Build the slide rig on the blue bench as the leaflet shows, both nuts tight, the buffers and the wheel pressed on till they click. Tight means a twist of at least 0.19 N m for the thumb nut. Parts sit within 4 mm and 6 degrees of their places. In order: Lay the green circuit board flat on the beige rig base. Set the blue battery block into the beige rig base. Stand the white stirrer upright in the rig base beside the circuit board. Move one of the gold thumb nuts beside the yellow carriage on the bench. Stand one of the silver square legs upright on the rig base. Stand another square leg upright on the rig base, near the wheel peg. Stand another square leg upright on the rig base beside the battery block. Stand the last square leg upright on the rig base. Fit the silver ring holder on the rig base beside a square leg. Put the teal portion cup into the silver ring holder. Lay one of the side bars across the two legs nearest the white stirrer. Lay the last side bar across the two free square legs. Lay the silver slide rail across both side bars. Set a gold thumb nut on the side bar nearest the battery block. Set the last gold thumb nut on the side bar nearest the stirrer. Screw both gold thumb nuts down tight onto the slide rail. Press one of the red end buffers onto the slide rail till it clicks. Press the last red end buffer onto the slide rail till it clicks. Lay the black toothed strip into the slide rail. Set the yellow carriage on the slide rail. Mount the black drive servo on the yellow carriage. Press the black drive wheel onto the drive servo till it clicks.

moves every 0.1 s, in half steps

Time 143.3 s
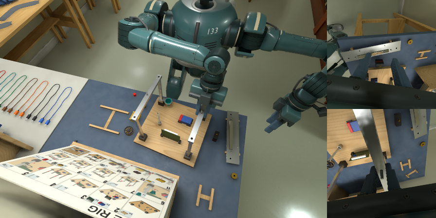C559 R527644328489597476592501460019e467591379 L589656322472595487451474417044e659622379

R500512500
hold
hold
R500502500500500500510
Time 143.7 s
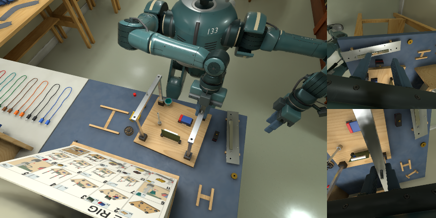C559 R527645328489597476592500460019e467591379 L589656322472595487451474417044e659622379

hold
hold
hold
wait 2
R504476506500502498500 L490514503498516496530
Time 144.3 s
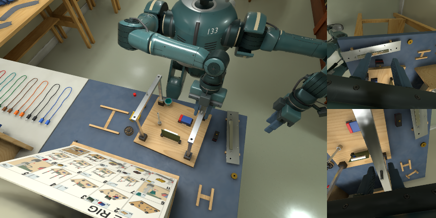C559 R526645328489597476592500460029e467591379 L589656322472595487451474417044e659622379

R503452514500504498500 L480530507495532488500
R485438527500514496500 L471540511493544484500
R464440542500524492500 L467542512495550482500e480490467
R437458563501532490500 L465544514495554482500e478488465
